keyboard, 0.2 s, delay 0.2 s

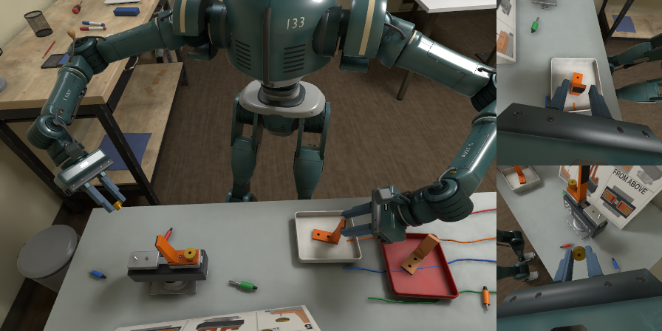R -351 543 368, 55 71 -44, -44 -20 -87, 23. L 192 605 329, -67 71 20, 27 -1 96, 38. Base. Camera 1502, -5 76 65, 100 7 0

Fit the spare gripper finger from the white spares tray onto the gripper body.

R> x23 L> a3 f4 w1
